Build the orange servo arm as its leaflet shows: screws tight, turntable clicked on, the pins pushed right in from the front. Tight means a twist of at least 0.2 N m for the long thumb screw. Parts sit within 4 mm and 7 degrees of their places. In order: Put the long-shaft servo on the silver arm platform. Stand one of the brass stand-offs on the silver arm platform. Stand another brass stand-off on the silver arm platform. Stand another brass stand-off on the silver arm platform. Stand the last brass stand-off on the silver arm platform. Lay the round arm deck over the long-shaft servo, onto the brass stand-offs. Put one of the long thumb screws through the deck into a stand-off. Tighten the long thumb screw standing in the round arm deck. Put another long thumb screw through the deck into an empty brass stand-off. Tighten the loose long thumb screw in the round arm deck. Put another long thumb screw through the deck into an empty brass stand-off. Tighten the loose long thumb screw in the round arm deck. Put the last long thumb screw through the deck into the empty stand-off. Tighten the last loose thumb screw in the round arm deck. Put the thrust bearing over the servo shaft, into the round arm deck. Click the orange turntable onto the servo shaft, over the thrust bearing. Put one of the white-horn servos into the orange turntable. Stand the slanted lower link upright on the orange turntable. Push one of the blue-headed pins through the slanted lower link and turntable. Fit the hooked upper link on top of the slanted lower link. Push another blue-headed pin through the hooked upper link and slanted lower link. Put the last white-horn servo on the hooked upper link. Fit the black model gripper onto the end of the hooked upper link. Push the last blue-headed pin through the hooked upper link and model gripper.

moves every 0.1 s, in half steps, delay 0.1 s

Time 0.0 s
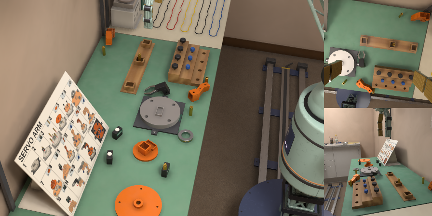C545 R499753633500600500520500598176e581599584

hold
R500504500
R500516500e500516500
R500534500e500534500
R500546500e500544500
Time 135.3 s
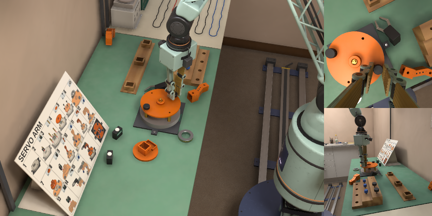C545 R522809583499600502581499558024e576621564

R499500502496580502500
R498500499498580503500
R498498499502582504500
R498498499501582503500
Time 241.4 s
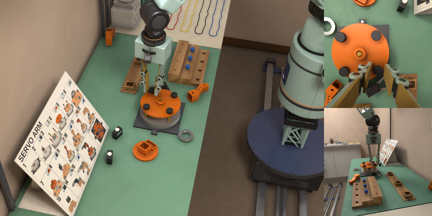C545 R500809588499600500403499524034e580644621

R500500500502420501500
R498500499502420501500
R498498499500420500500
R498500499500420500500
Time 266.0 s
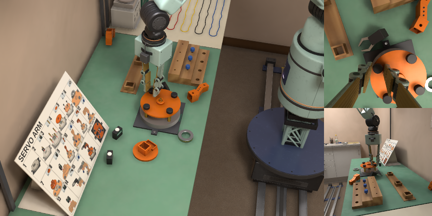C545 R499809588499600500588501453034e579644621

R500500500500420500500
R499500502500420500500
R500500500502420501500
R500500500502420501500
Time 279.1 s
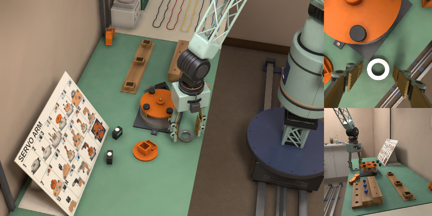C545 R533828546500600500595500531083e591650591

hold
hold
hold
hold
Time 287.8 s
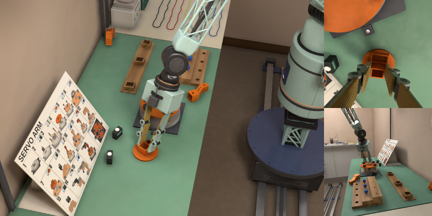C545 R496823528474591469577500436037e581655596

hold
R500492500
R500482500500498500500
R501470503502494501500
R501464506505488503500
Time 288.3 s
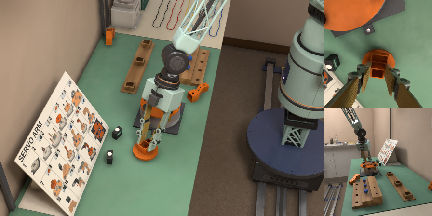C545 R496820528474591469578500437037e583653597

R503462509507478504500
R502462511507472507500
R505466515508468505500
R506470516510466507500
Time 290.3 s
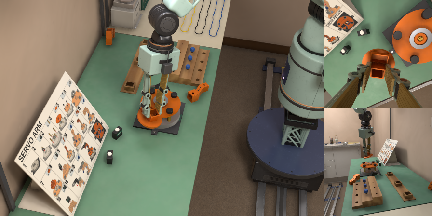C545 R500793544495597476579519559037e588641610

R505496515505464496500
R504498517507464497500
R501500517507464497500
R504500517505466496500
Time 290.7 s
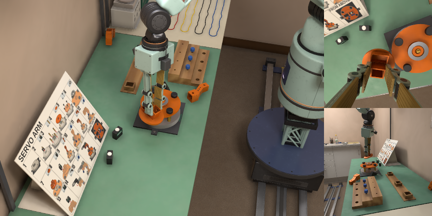C545 R501793547503598480560515579037e585644611

R505500518505466496500
R506500516507466497500
R502498508504478498500
R501498503
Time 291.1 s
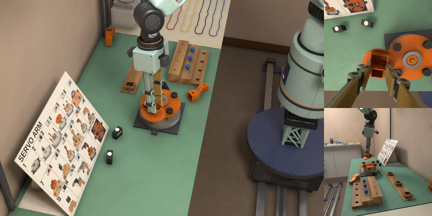C545 R502793550510598484541511591037e582646610

hold
hold
R501498506503486499500
R504498512506470499500
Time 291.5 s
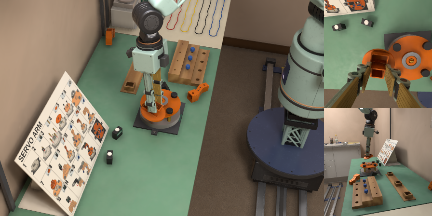C545 R502793551510598485537510593037e582647610

R505498515507464497500
R504498517507464497500
R504498517507464497500
R505496515507464497500
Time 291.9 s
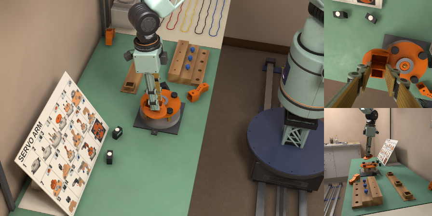C545 R503793554515599493510505599037e580649608

R506498513507464497500
R505500515507464497500
R504502517508464495500
R504500517508464495500
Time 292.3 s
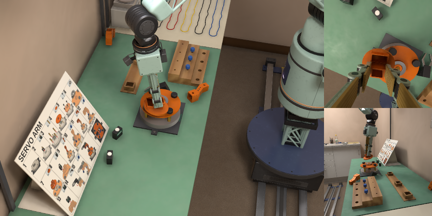C545 R504793557518598502482501598037e579651606

R503500514507464497500
R504498512507464497500
R503500514507464497500
R505500515507464497500
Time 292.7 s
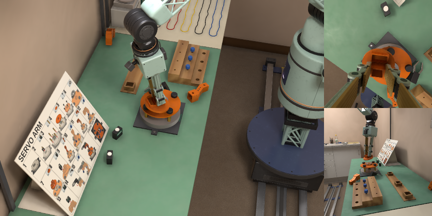C545 R505793560519598511456498590037e579653603

R505500515507464497500
R505498515508464498500
R502500516508464498500
R502500516507464497500
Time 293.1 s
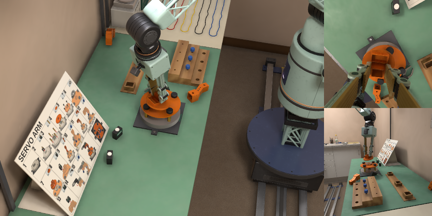C545 R506793564516596521433495574037e580654600

R504500517507464497500
R505498518507466497500
R505498518508464498500
R504498517507464497500
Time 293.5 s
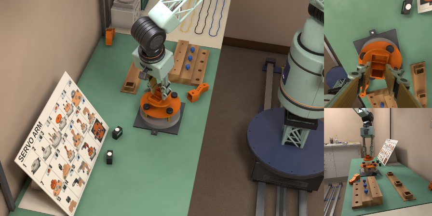C545 R507793568512595529415494553037e582652599

R505502515508466495500
R502506516509466494500
R501512513508470491500
R502514511508476491500
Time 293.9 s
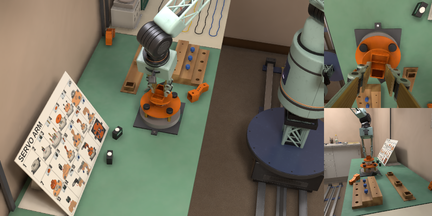C545 R508795571508593536404497529037e583653596

R502512508504484493500
R501508506503490495500
R502504504
hold
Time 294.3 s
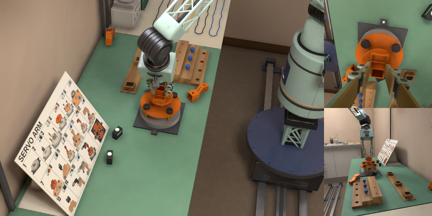C545 R508797572509591539402500521037e582655595

R500498500
hold
hold
R500502500
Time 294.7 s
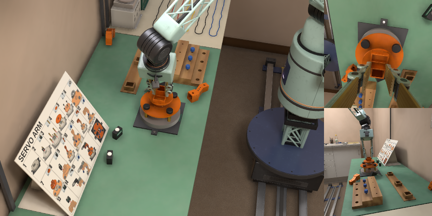C545 R508797572509591539402500521037e582655595

R500506500
R500512500
R500514500
R501512498
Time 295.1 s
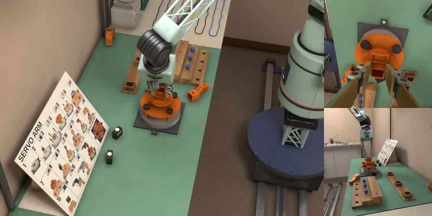C545 R508799573509591540402500521037e581656594

R499510497500498500500
R499510497
R498512499
R499512497
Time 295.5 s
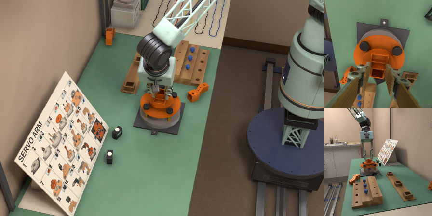C545 R508801572509591540402500520037e581657594

R499512497
R499510497
R499508497
R499502497
R499496497
R499492497
R497490498
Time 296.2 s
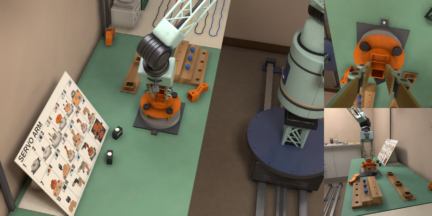C545 R508801572509591540402500520037e581657594

hold
hold
R499494497
R499498497499500502515
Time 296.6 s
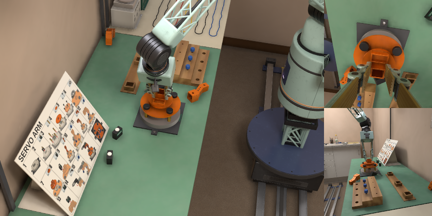C545 R508801572509591540402501520037e581657594

R499500497499500502512
hold
hold
R501498498
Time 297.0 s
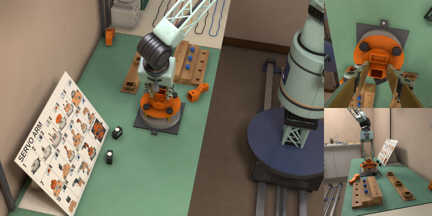C545 R508801572508591540402500520050e581657594

R500492496
R500484493
R497472486
R492464478498496499514
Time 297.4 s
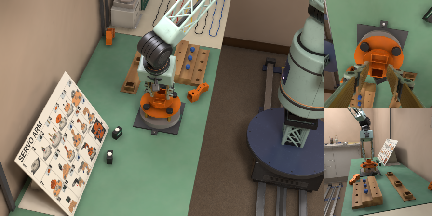C545 R508798570508592539402500520050e582656594

R483468475497488498500
R475482477495482497500
R467500477492474495500
R462514478489468495500
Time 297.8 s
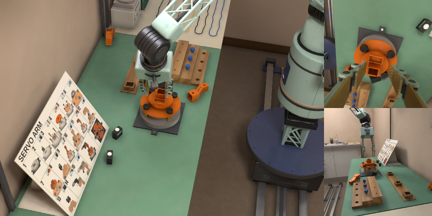C545 R503793565506593537400503507064e582656593

R460520477488466497500
R461522475488466497500
R460522474486466496500
R459522476486464496500
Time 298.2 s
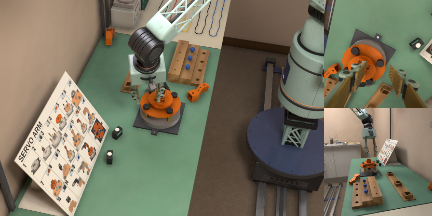C545 R494797560502596530402507481064e578660593

R459522476485464497500
R460520474485466497500
R459520476485466497500
R460518477485464497500
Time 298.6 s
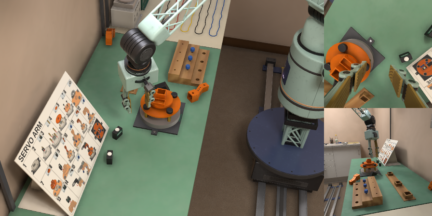C545 R485802555499598520411508455064e574665594

R460518477485464497500
R460520477485466497500
R460522477485466497500
R461518475485466497500
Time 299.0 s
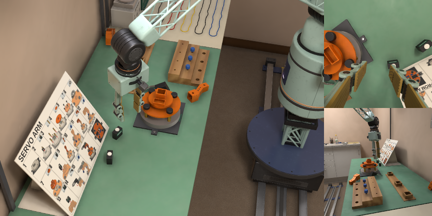C545 R476806550498599511426506433064e569670595

R463522476485468497500
R466528478488470497500
R470530483489476498500
R477532488491482499500
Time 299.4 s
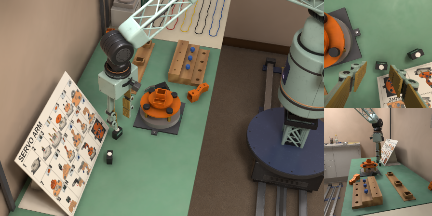C545 R469811545500600503443503418064e562679595

R487526494493490500500
R495518497
R498508499
hold
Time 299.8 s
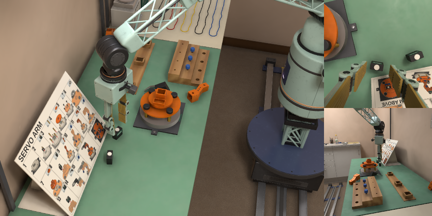C545 R467815544501600500447501415064e560682596

hold
hold
R501510506499502502500
R501520510499504502500
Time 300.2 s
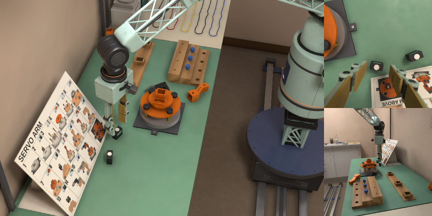C545 R467816544500600500446500416064e561681596

R500532507500504500500
R499538502
R497532501
R499520502
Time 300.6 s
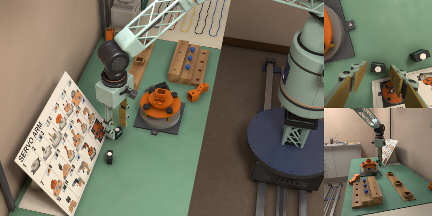C545 R467823545500600500445500417064e559684596

hold
hold
hold
R500500500500500500464
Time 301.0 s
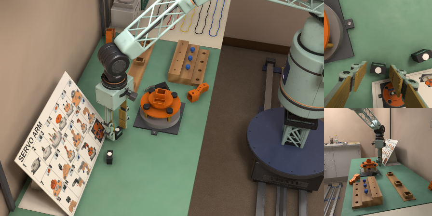C545 R467824545500600500445500417064e559684596

hold
hold
hold
hold
hold
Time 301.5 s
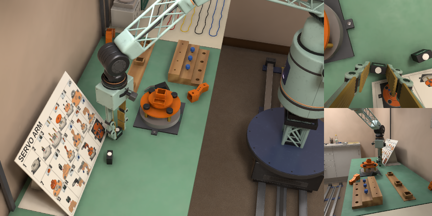C545 R467824545500600500445500417039e559685596

hold
hold
R501494503
R501482503500502500500
R507462504500506500500
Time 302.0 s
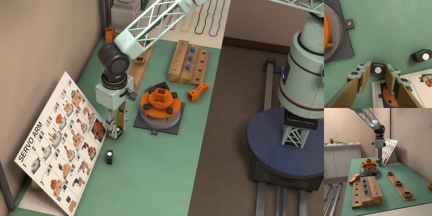C545 R467823546500600500445500417039e559683596

R513446506500510500500
R526430512500518500500
R536420518501526498500
R539414520501530498500
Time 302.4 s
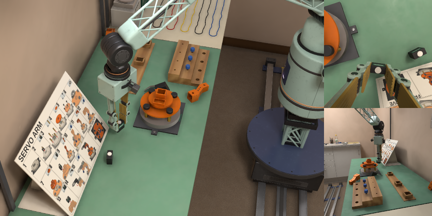C545 R471811548499600499436499423039e566671600

R536416521502532497500
R535430523503534495500
R537450524502534494500
R539472525500534496500
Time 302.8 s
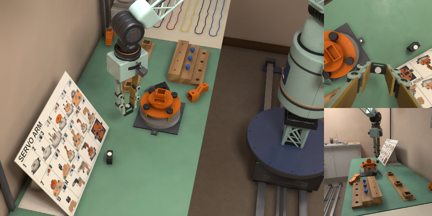C545 R480794552499600500419499442039e574657604

R539486525501534498500
R538494522501534498500
R539496520502534497500
R539498520502534497500
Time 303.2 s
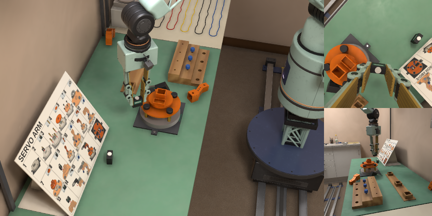C545 R488791557499600499407499465039e580649608

R536502521501532498500
R537500524501532498500
R539498525501534498500
R540500526501534498500
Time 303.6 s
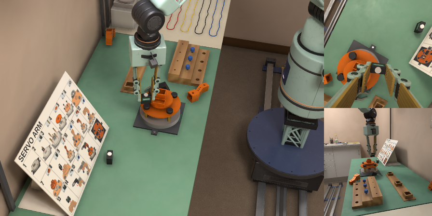C545 R496792562499600500401499489039e585643611

R540504523501532498500
R536510521499530497500
R531514518499526497500
R522516514501518498500
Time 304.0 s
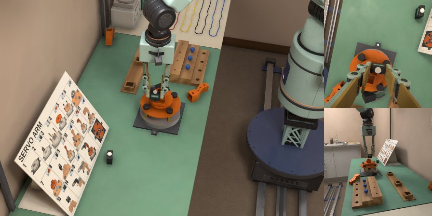C545 R505793567499600499401499514039e589639613

R510512507501510498500
R505506503
hold
hold
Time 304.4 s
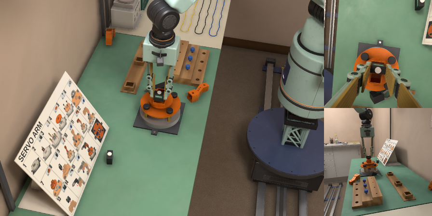C545 R507795568500600500402500520039e589639613

hold
R498504499500502500500
R499508497
R499512497
R502514501
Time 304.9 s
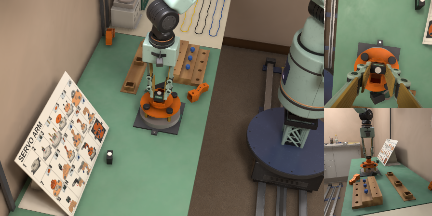C545 R507796568500600500402500521039e588640613

R502514501
R503516499
R502522501
R501526503
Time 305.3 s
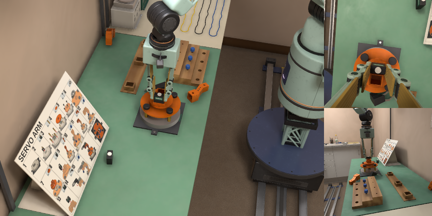C545 R507797568500600500402500521039e588640612

hold
hold
R502520501
R498504499
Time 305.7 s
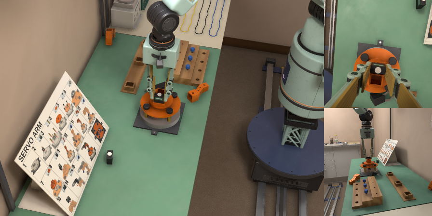C545 R507800568500600500402500521039e587641612

R498484499
R500478500
R500476500
R498484499
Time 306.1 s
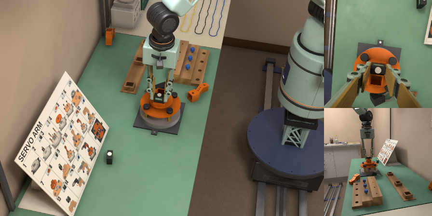C545 R507796568500600500402500521039e589639613

R498494499
hold
hold
hold
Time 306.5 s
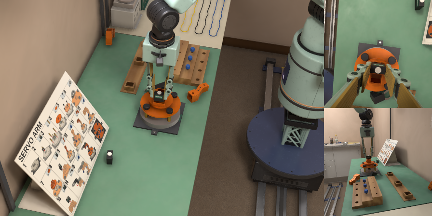C545 R507795568500600500402500521039e589639613

R502502501
R502506501
R502512501500502500500
R503514499
R503516499
